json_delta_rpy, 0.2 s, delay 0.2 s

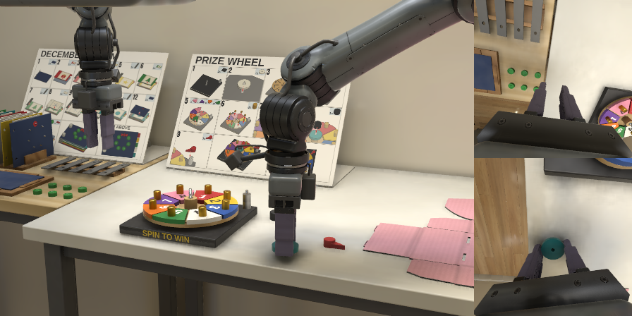R 195 -211 23, 0 0 -100, 97 26 0, 43. L 378 270 111, 0 0 -100, -2 -100 0, 29. Base. Camera -765 -542 421, 89 39 -24, 40 -92 -1

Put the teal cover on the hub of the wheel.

{"right": {"position": {"x": 19.1, "y": 53.5, "z": 22.2}, "grip": 0.35}}
